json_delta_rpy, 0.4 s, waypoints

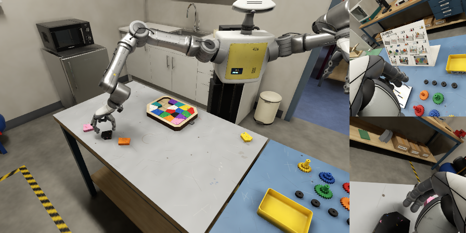R 377 -806 893, 0 -2 -100, 7 -100 2, 62, tips 12 12 134, 26 90 136, 7 90 136, -11 43 71. L 616 117 1240, 0 0 -100, -100 0 0, 104, tips 9 10 133, 25 -112 135, 7 -113 135, -11 -113 131. Base. Camera 1199 -510 1543, -81 7 -58, 9 100 0

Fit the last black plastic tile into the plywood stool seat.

{"right": {"position": {"x": 1.8, "y": -2.3, "z": -25.7}, "thumb": {"thumb_x": 0.2, "thumb_y": 0.3, "thumb_z": 0.0}, "index": {"index_x": 0.0, "index_y": 0.1, "index_z": 0.0}, "middle": {"middle_x": 0.0, "middle_y": 0.1, "middle_z": 0.0}, "ring": {"ring_x": 0.0, "ring_y": 0.5, "ring_z": -0.4}}, "left": {"position": {"x": 0.5, "y": -0.6, "z": -0.2}}}
